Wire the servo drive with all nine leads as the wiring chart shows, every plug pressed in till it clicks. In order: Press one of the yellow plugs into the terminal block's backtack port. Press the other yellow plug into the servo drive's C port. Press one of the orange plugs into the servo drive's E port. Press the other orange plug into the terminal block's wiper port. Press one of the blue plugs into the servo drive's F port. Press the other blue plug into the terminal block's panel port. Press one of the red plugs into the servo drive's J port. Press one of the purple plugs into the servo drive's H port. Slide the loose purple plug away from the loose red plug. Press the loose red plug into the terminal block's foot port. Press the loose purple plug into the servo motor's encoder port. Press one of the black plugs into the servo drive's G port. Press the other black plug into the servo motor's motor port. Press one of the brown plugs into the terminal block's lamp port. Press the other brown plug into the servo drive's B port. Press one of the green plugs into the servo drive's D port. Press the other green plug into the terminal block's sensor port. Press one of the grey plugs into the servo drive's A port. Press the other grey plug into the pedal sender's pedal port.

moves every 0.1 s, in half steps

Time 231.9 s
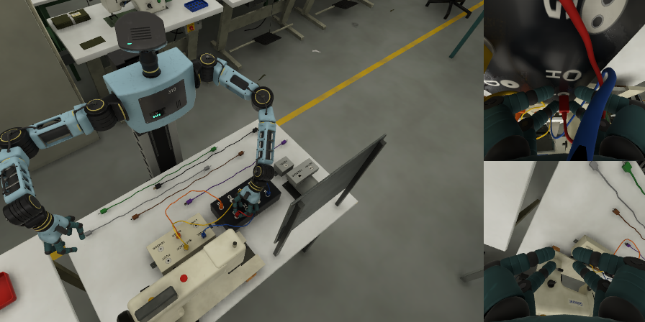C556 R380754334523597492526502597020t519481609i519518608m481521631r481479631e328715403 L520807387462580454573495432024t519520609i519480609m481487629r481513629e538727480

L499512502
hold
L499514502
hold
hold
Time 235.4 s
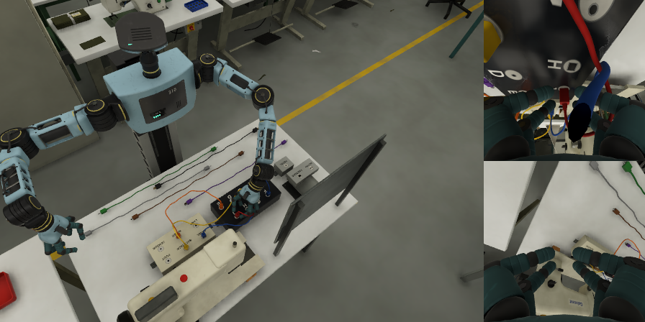C556 R380754334523597492526502597020t519481609i519518608m481521631r481479631e328715404 L519804387464583458573497432024t519520609i519480609m481479631r481521631e538723479

L499480502509500495500
L499486502
hold
hold
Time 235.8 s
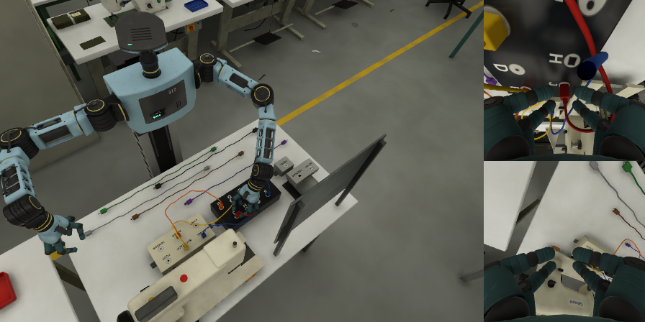C556 R380754334523597492526502597020t519481609i519518608m481521631r481479631e328715404 L519802387465585461573498432024t519520609i519480609m481479631r481521631e538720478

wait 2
Lm500508501r500493501
hold
Lm500509500r500492501
Lm500508499r500492500
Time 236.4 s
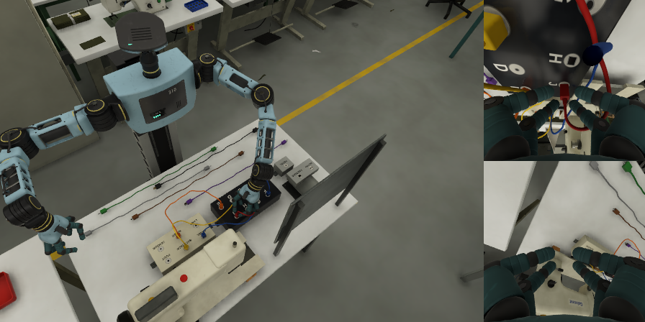C556 R380754334523597492526502597020t519481609i519518608m481521631r481479631e328715404 L519802387465585461573498432024t519520609i519480609m481485632r481515632e538720478

hold
hold
Lm500502500r500496499
Lm500504500r500494498
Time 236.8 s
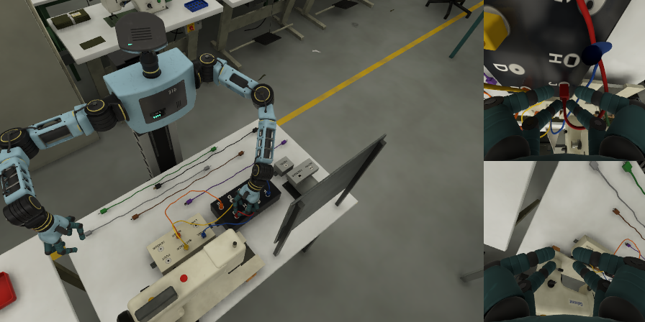C556 R380754334523597492526502597020t519481609i519518608m481521631r481479631e328715404 L519802387465585461573498432024t519520609i519480609m481490631r481510632e538720478

Lm500505499r500492497
Lm500507498r500491496
Lm500508497r500490495
Lm500509496r500489494
Lm500510496r500488494
hold
L500500504
L500506504
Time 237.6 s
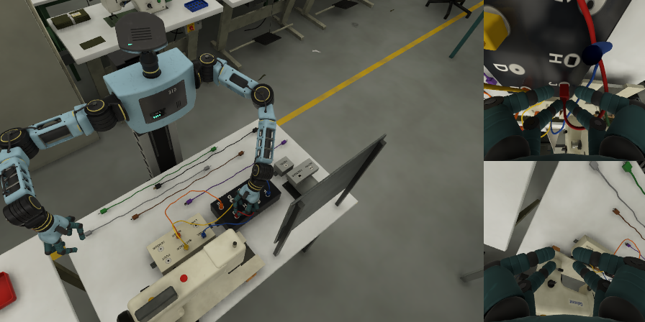C556 R380754334523597492526502597020t519481609i519518608m481521631r481479631e328715404 L519802387465585461573498432024t519520609i519480609m481491632r481509631e538720478

L500512504
L501516503
L501518503m500501499r500499500
Lr500498500
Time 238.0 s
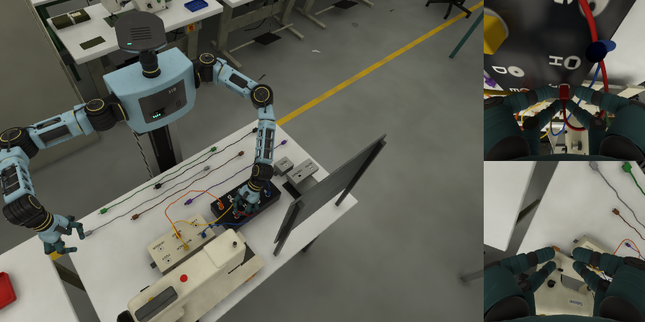C556 R379754334524597492526502597020t519481609i519518608m481521631r481479631e328715403 L519803387465585460573498432024t519520609i519480609m481490632r481509631e537722477

Lm500503498r500497500
Lm500505498r500495500
L500512504m500507498r500495500
L500514504m500509498r500494499
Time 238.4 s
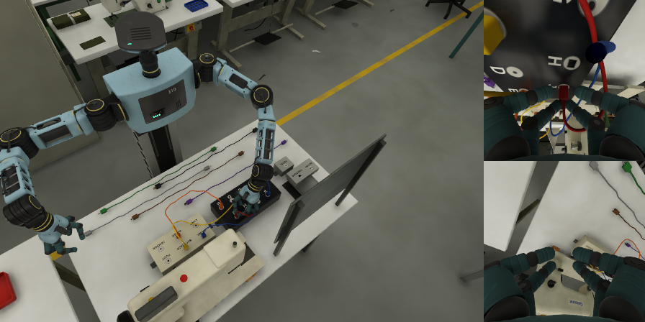C556 R380754334523597492526502597020t519481609i519518608m481521631r481479631e328715403 L519803387465585460573498432024t519520609i519480609m481490631r481509632e537722477

hold
L500516504
hold
Lm500502499r500499499
Lm500504498r500498498
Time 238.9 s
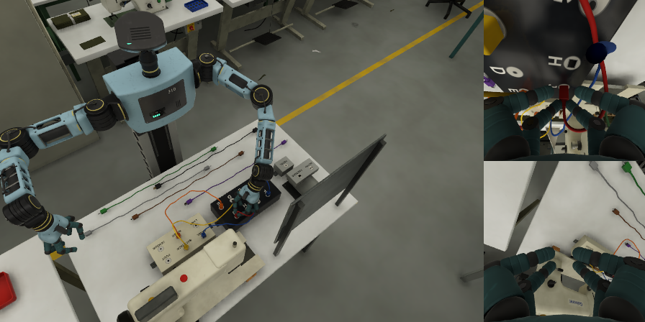C556 R379754334524597492526502597020t519481609i519518608m481521631r481479631e328715403 L519803387465584459573498432024t519520609i519480609m481490631r481509632e537722477

Lm500506498r500498497
Lm500507498r500496497
Lm500509498r500495498
Lm500509499r500493499
L503514504
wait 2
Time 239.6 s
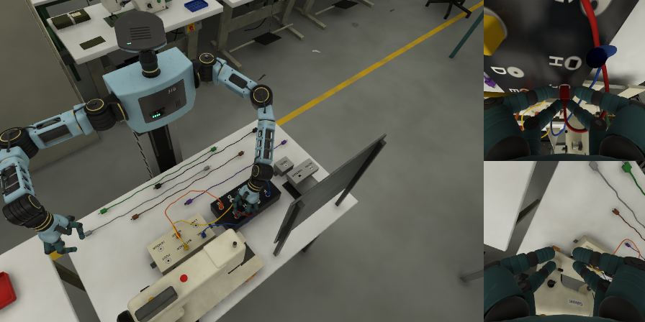C556 R379754335524597492526502597020t519481609i519518608m481521631r481479631e328715403 L519803387465584460573498431024t519520609i519480609m481492632r481510631e537722477

L502506501501500498500
L503510504503500499500
hold
L501508503504500497500
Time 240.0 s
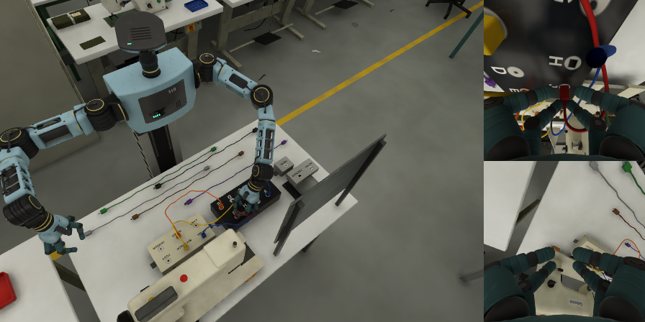C556 R380754334523597492526502597020t519481609i519518608m481521631r481479631e328715403 L519803387464584460573498431024t519520609i519480609m481491632r481510632e537722478

L501504503
hold
L501504503
hold
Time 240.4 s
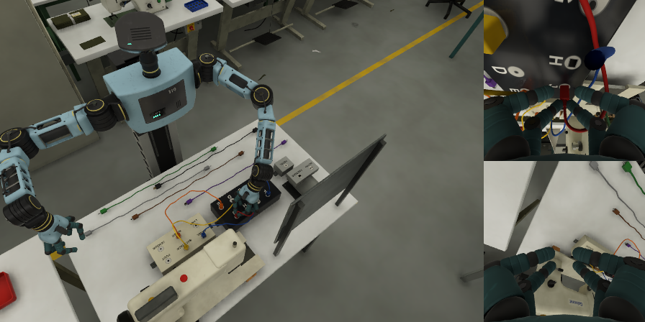C556 R380754334523597492526502597020t519481609i519518608m481521631r481479631e328715403 L519803387465585461573498431024t519520609i519480609m481492632r481510632e537722477

hold
Lm500491500r500509500
Lm500493499r500507499
Lm500493499r500507499
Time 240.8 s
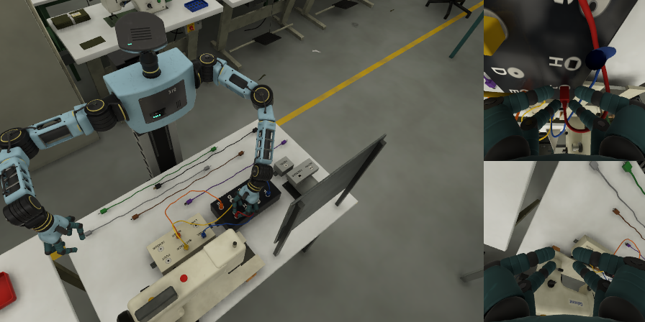C556 R380754334523597492526502597020t519481609i519518608m481521631r481479631e328715403 L519803387465585461573498431024t519520609i519480609m481486632r481516631e537722477

L501500503500500500500m500493498r500508499
Lm500491499r500506500
Lm500493501r500503501
Lm500497501
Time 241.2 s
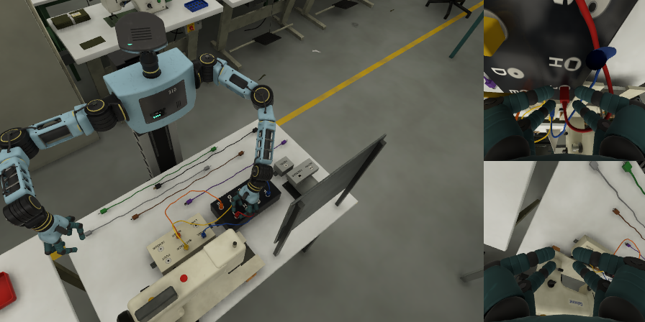C556 R380754334523597492526502597020t519481609i519518608m481521631r481479631e328715404 L519803387465585461573498431024t519520609i519480609m481479631r481521631e537721477

hold
Lm500501500
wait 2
L507486510
L512472517
L522452528r500501499
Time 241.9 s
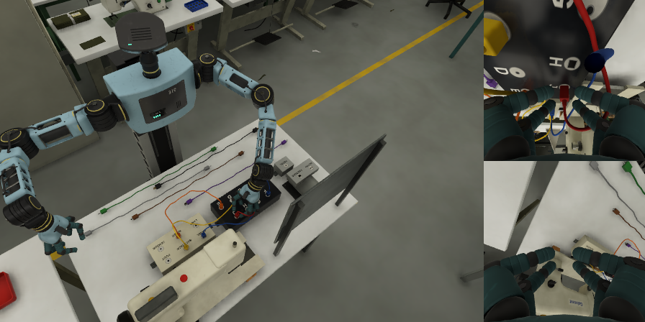C556 R380754334523597492526502597020t519481609i519518608m481521631r481479631e328715404 L520802388465585461573498431024t519520609i519480609m481479631r481521632e538720478

L530434536498502499500
L539414545494508495500
L544400552489516490500
L542394553483524485500
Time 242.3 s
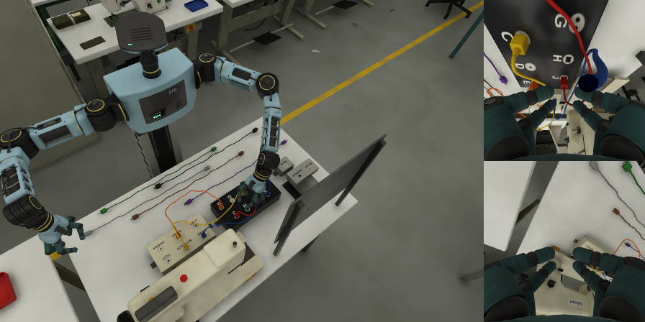C556 R380754334523597492526502597020t519481609i519518608m481521631r481479631e328715404 L525791393466585460571495430024t519520609i519480609m481479631r481521631e543713488

L535396552480528482500
L520418542477532478500
L505446531477534478500
L492466521477534478500
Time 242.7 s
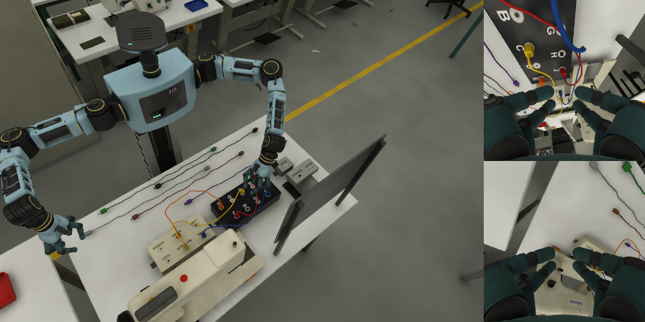C556 R380754334523597492526502597020t519481609i519518608m481521631r481479631e328715403 L530776401469584455558479421024t519520609i519480609m481479631r481521631e546707500

L488476516477532478500
L483482517475532477500
L482486516475532477500
L479486517475532477500
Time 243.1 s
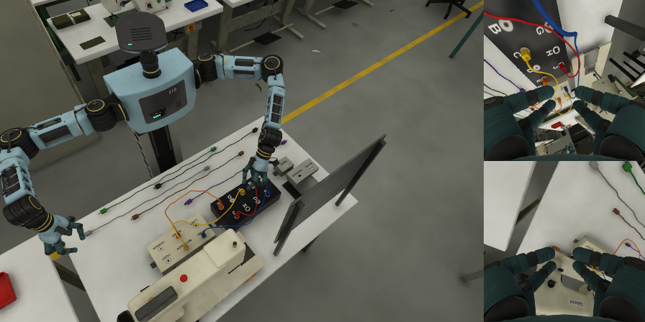C556 R380754334523597492526502597020t519481609i519518608m481521631r481479631e328715403 L528772403471581449539461416024t519520609i519480609m481479631r481521631e547707506

L479486517474532479500
L477486516476532480500e502500525
L477488516477532478500
L477488516475534477500
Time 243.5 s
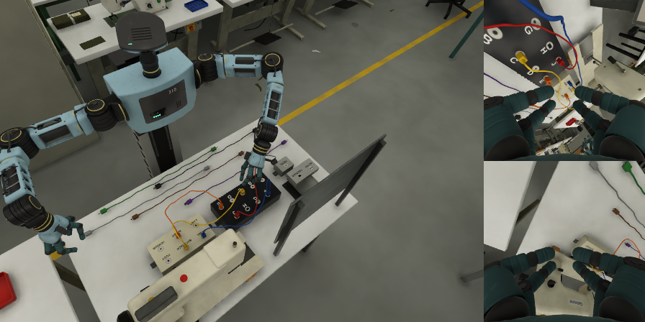C556 R380754334523597492526502597020t519481609i519518608m481521631r481479631e328714403 L524769405471577443515444418024t519520609i519480609m481479631r481521631e547707510

L476490518475532477500
L474490517475532477500
L474490519475532477500
L474490517474532479500
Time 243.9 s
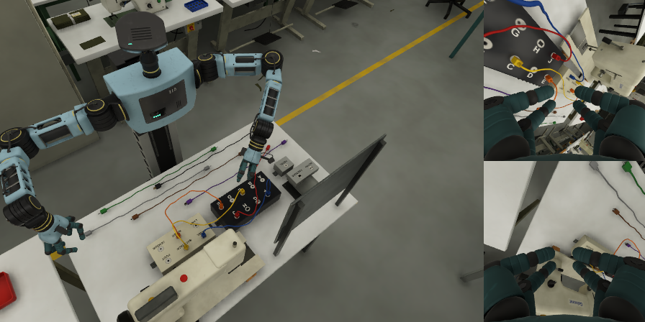C556 R380754334523597492526502597020t519481609i519518608m481521631r481479631e328714403 L520767408470572438492433426024t519520609i519480609m481479631r481521631e547708515

L474492517476532480500
L474494514476532480500
L474496514477532478500
L475496515475532477500
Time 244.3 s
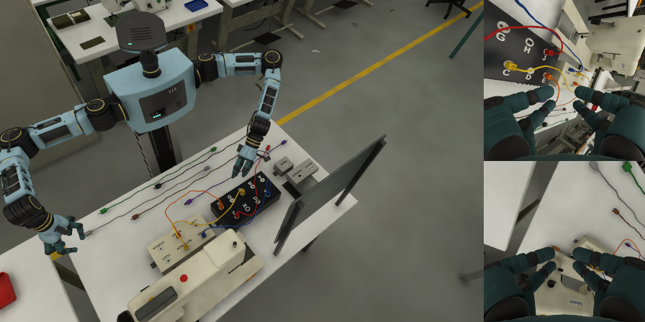C556 R380754334523597492526502597020t519481609i519518608m481521631r481479631e328714403 L515766410466567434471426440024t519520609i519480609m481479631r481521631e547710519

L474496517475532477500
L474498517475532477500
L474500517475532477500
L474502517475534477500
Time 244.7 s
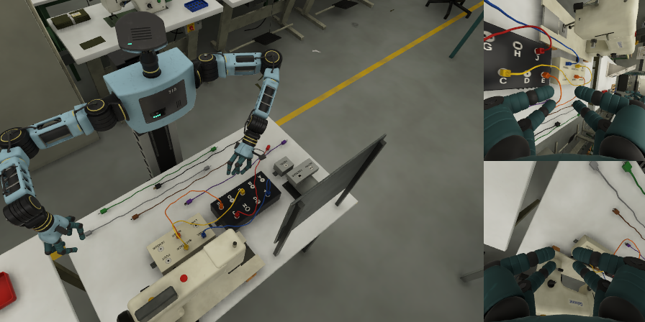C556 R380754334523597492526502597020t519481609i519518608m481521631r481479631e328714403 L511766412463563432451424458024t519520609i519480609m481479631r481521631e547713522

L473502516474534479500
L473504516474532479500
L472506518476532480500
L472508518475532477500
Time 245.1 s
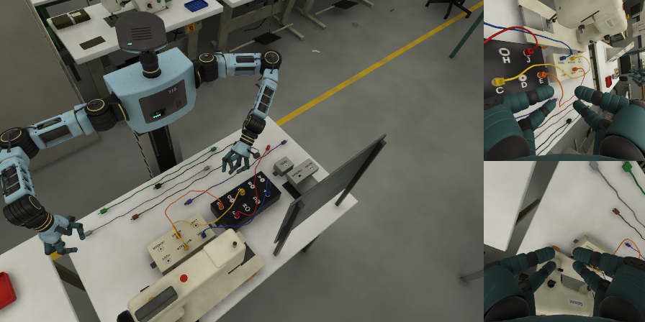C556 R380754334523597492526502597020t519481609i519518608m481521631r481479631e328714403 L507766414457558431435427479024t519520609i519480609m481479631r481521631e546716525

L471510520475532477500
L469512519475532477500
L469514519477532478500
L470514517475532477500
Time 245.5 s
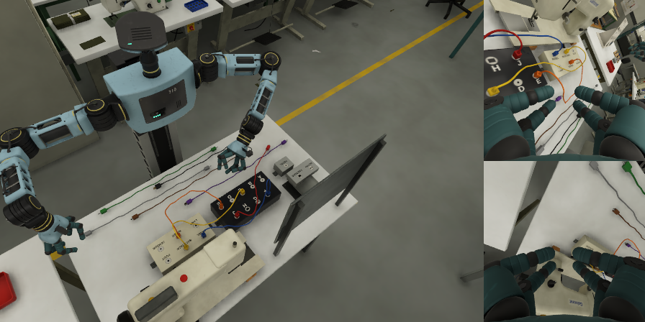C556 R380754334523597492526502597020t519481609i519518608m481521631r481479631e328714403 L501768417451554431424435502024t519520609i519480609m481479631r481521631e546719527

L470516517475532477500
L471518515475532477500
L471520515475532477500
L469522514477532478500
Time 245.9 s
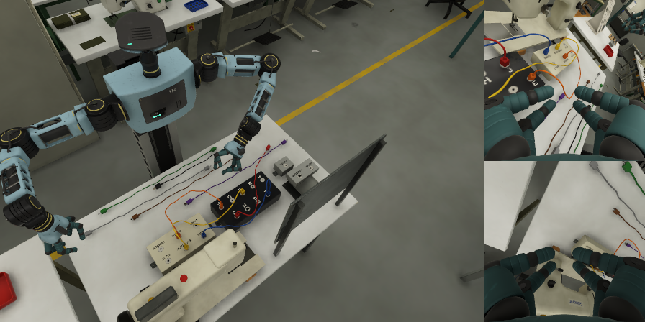C556 R380754334523597492526502597020t519481609i519518608m481521631r481479631e328714403 L496771419446551433419447525024t519520609i519480609m481479631r481521631e546722527

L469522514476532480500
L470524512475532477500
L469526510475532477500
L468534512475532477500
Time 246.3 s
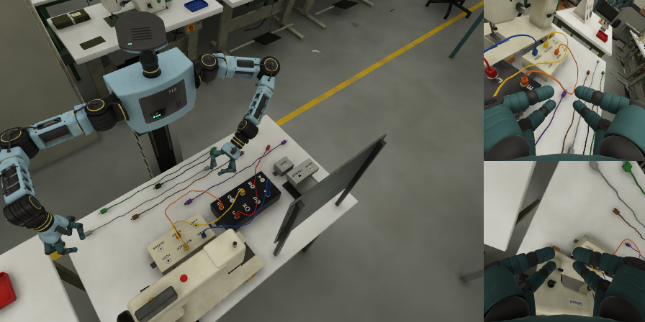C556 R380754334523597492526502597020t519481609i519518608m481521631r481479631e328714403 L491775421440549437420462546024t519520609i519480609m481479631r481521631e545725526

L466544511475532477500e499526479
L463562509475532477500
L461576504475532477500
L460590501477532478500
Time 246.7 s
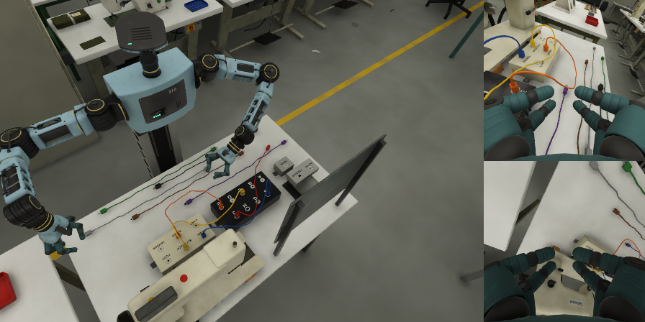C556 R380754334523597492526502597020t519481609i519518608m481521631r481479631e328714403 L486783422436549441425478563024t519520609i519480609m481479631r481521631e545731522

L457598498477532478500
L456596490479530479500
L450592483480524482500
L444586469486516487500
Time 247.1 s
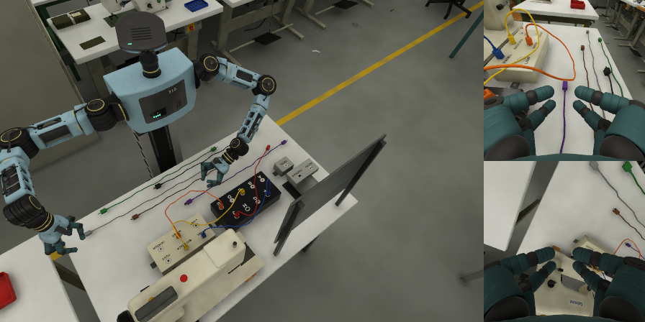C556 R380754334523597492526502597020t519481609i519518608m481521631r481479631e328714403 L478801420431549447438497578024t519520609i519480609m481479631r481522631e542742515

L434580456
L431564450
L432546451
L443526458
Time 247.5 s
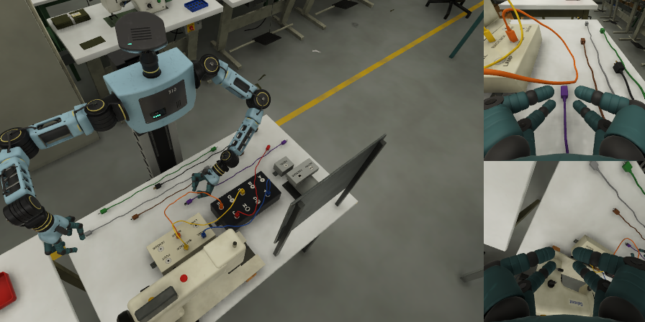C556 R380754334523597492526502597020t519481609i519518608m481521631r481479631e328714403 L466812413430549448441501581024t519520609i519480609m481479631r481522631e536752503

L454512467
L472504480
L486502491
hold
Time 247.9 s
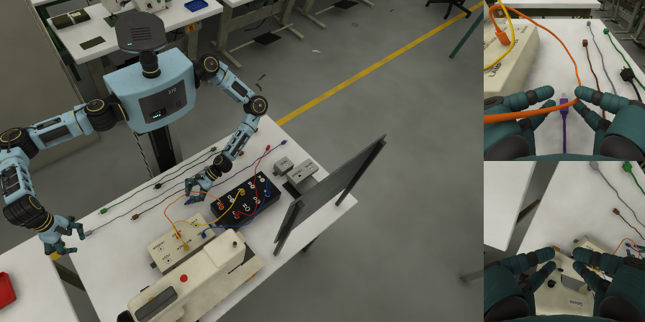C556 R380754334523597492526502597020t519481609i519518608m481521631r481479631e328714403 L460814408430550448441501581024t519520609i519480609m481479631r481522631e534753496

hold
hold
hold
L499502502499496502500
L499506502499494502500
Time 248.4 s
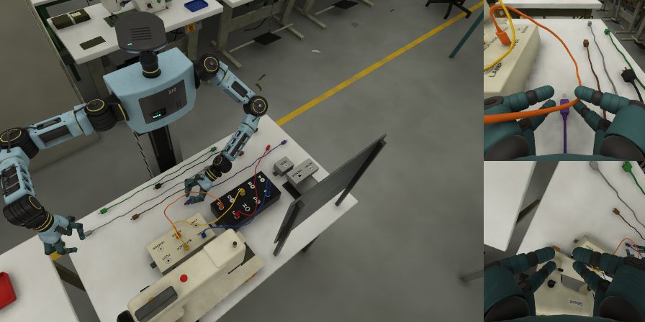C556 R380754334523597492526502597020t519481609i519518608m481521631r481479631e328714403 L460815408431549447440501580024t519520609i519480609m481479631r481522631e534753496

L501512503
L501512503500496500500
L501514503
L500514504
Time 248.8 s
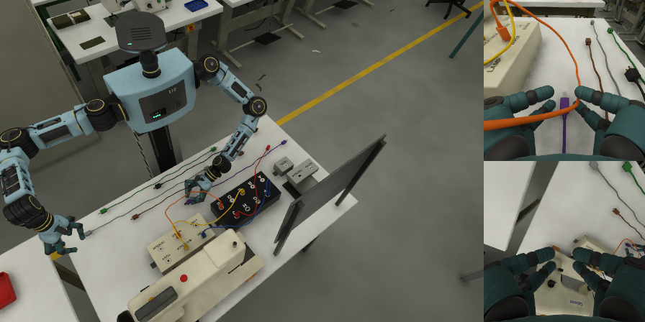C556 R380754334523597492526502597020t519481609i519518608m481521631r481479631e328714403 L460817408432549446438501579024t519520609i519480609m481479631r481522631e533754496

L501514503
L501514503
L501514503
L500514504
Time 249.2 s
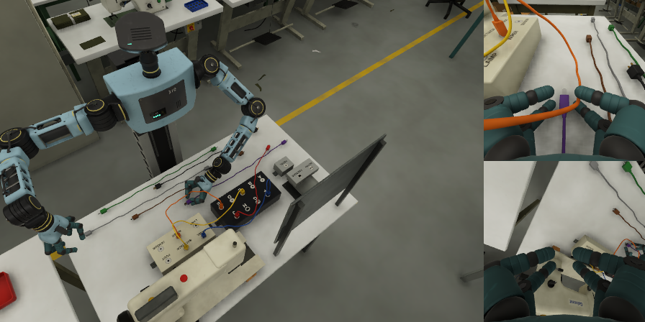C556 R380754334523597492526502597020t519481609i519518608m481521631r481479631e328714403 L460819408432549446438501579024t519520609i519480609m481479631r481522631e531757497

hold
hold
hold
hold
Lm500511499r500490500
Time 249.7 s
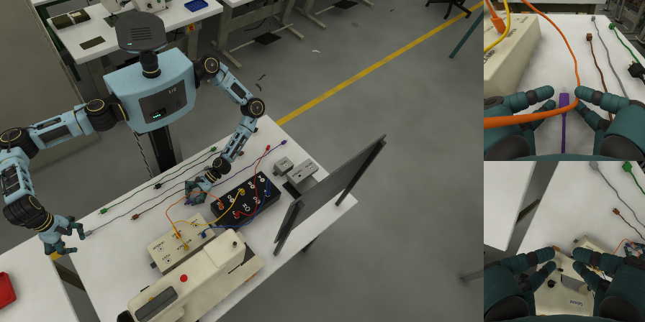C556 R380754334523597492526502597020t519481609i519518608m481521631r481479631e328714403 L460820408432549446438501578024t519520609i519480609m481479631r481521631e531757497

Lm500516494r500484494
Lm500516494r500484494
Lm500516493r500484493
Lm500516493r500484493
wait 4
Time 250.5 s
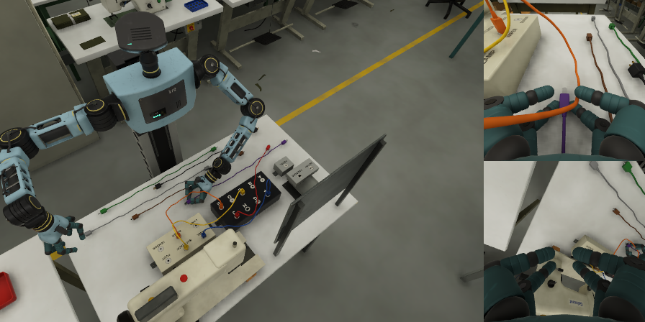C556 R380754334523597492526502597020t519481609i519518608m481521631r481479631e328714403 L460820408432549446438501578024t519520609i519480609m481487630r481514629e531757497

L497494512
L494486522e509494513
L500478533
L506472543
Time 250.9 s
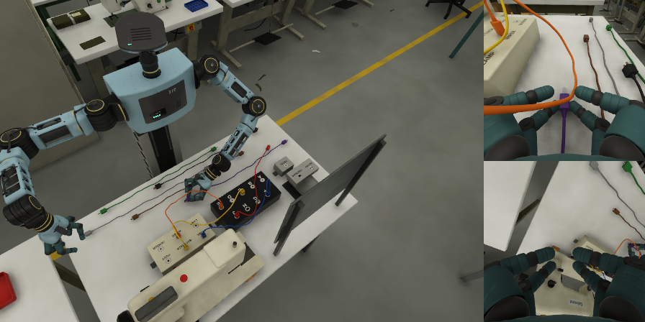C556 R380754334523597492526502597020t519481609i519518608m481521631r481479631e328715403 L460818411432549445438501578024t519520609i519480609m481487630r481514629e532756499

L522466552
L535462558
L540456561
L540450556
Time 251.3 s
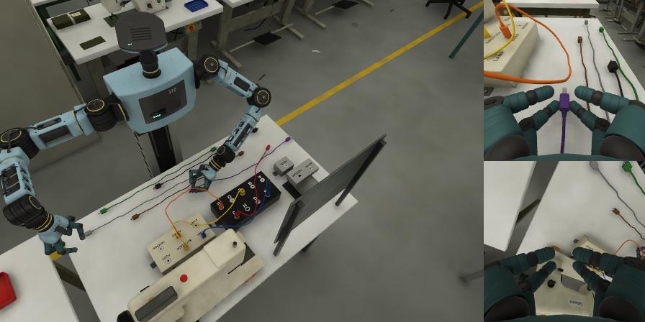C556 R380754334523597492526502597020t519481609i519518608m481521631r481479631e328715403 L465812421433550445438501578024t519520609i519480609m481487630r481514629e537751508

L533444547
L530442536
L524448524
L516460518
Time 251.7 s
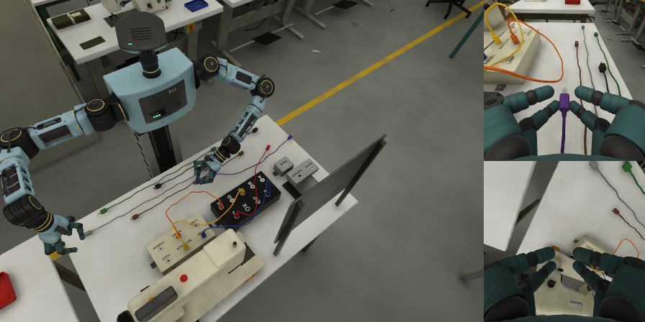C556 R380754334523597492526502597020t519481609i519518608m481521631r481479631e328715403 L470804426433550445438501578024t519520609i519480609m481487630r481514629e541744517

L510476511
hold
hold
hold
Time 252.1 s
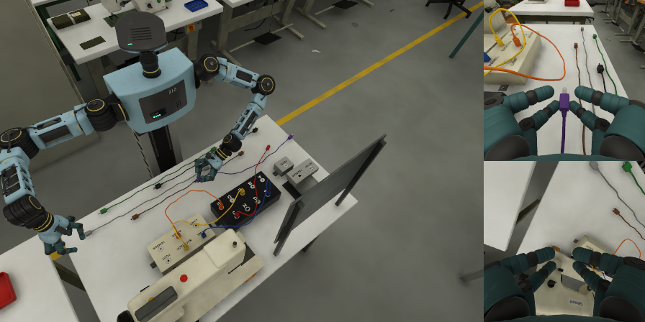C556 R380754334523597492526502597020t519481609i519518608m481521631r481479631e328715403 L471801427432549446438501578024t519520609i519480609m481487630r481514629e542742519

L499498502
hold
hold
hold
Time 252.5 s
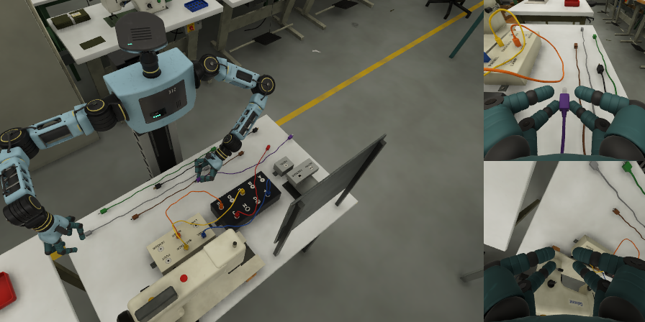C556 R380754334523597492526502597020t519481609i519518608m481521631r481479631e328715403 L471801427432549446438501578024t519520609i519480609m481487630r481514629e542742519

hold
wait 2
L500482504503498504500
L500462504505494504500
L501438503508488506500
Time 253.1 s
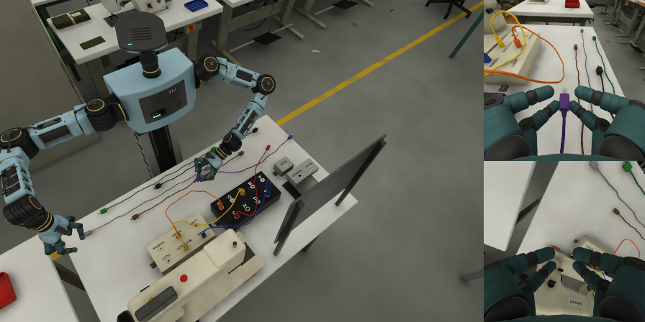C556 R380754334523597492526502597020t519481609i519518608m481521631r481479631e328715403 L471799427432549446437500578024t519520609i519480609m481487630r481514629e542741519

L499418502511484510500
L500408500515482511500
L498406499517480515500
L498418495519476516500
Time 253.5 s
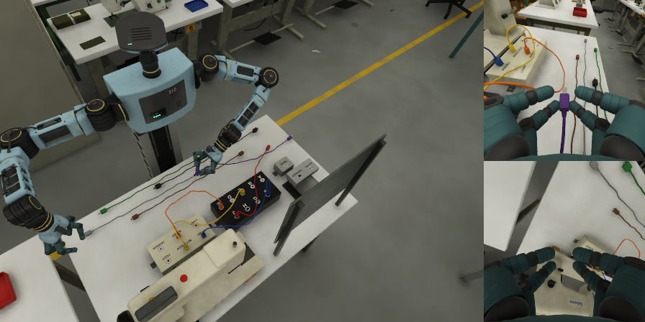C556 R380754334523597492526502597020t519481609i519518608m481521631r481479631e328715403 L472785427435550443430490571024t519520609i519480609m481487630r481514629e545733520

L497434492520474518500
L497448488522470519500
L498454486524468520500
L500460482526466521500
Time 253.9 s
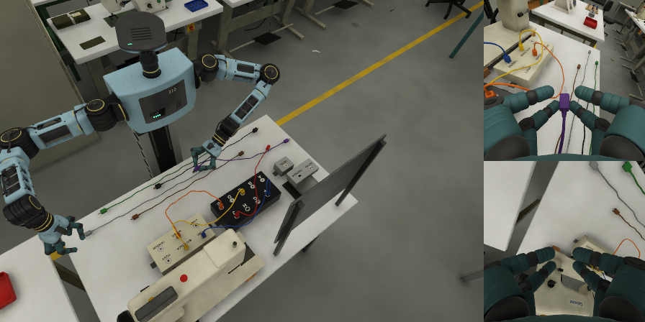C556 R380754334523597492526502597020t519481609i519518608m481521631r481479631e328715403 L471775424439551439421474556024t519520609i519480609m481487630r481514629e546730520

L502464477525466523500
L501470474525466523500
L502472472526468521500
L505476471526468521500
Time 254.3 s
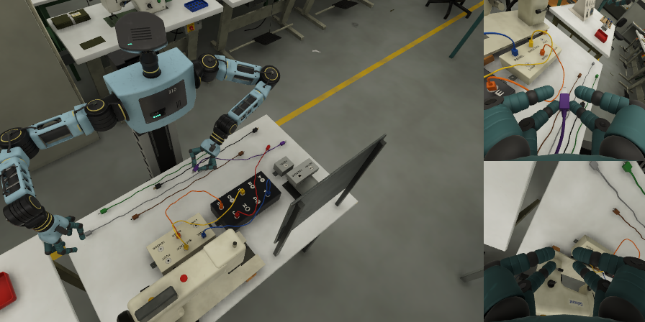C556 R380754334523597492526502597020t519481609i519518608m481521631r481479631e328715403 L471769420445554436417457535024t519520609i519480609m481487630r481514629e546730517

L507478470526466521500
L512482470524466520500e499502469
L514486471524466520500
L516492475524466520500
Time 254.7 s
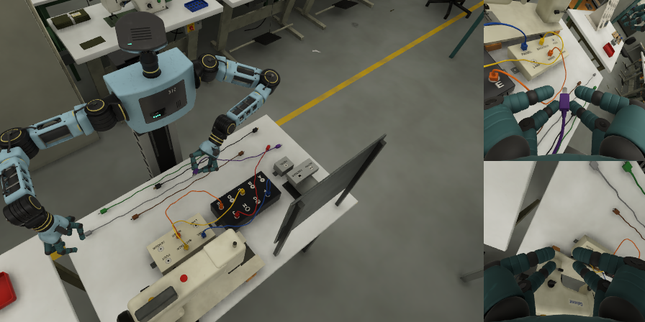C556 R380754334523597492526502597020t519481609i519518608m481521631r481479631e328715403 L473767414451557434418444512024t519520609i519480609m481487630r481513629e546731512

L518496475526468521500
L520498476526468521500
L521498474526468521500
L523496473526466521500
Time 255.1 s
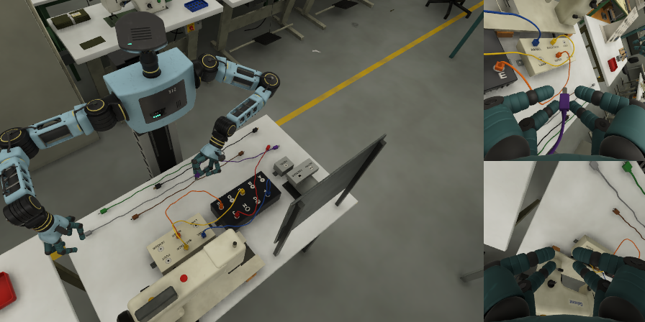C556 R380754334523597492526502597020t519481609i519518608m481521631r481479631e328714403 L476766409456562435425434488024t519520609i519480609m481487630r481513629e545732508

L524498472526466521500
L526498472523468517500
L525498474521472516500
L523498480518478513500
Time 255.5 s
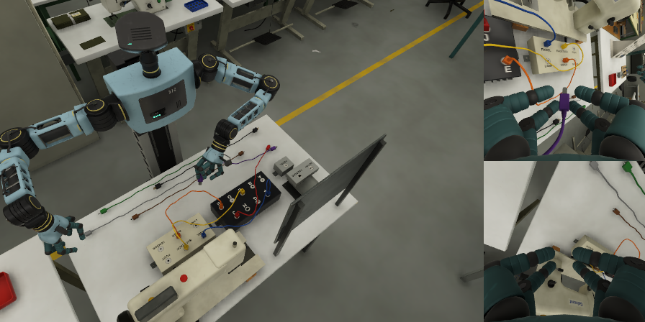C556 R380754334523597492526502597020t519481609i519518608m481521631r481479631e328714403 L481766404461566436437430466024t519520609i519480609m481487630r481513629e545732503

L518498484513482510500
hold
L505498498503494504500
hold
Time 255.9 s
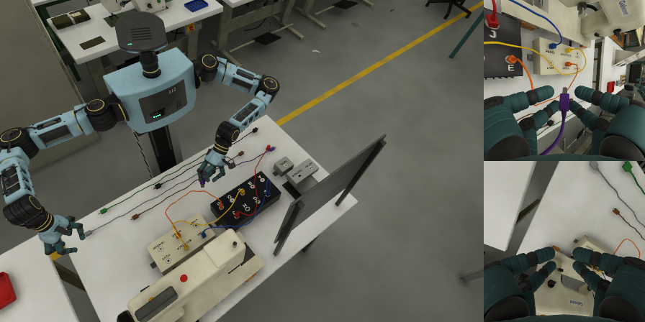C556 R380754334523597492526502597020t519481609i519518608m481521631r481479631e328714403 L483766402462568437443429457024t519520609i519480609m481487630r481513629e544732501

hold
hold
hold
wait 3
L505498503504496502500
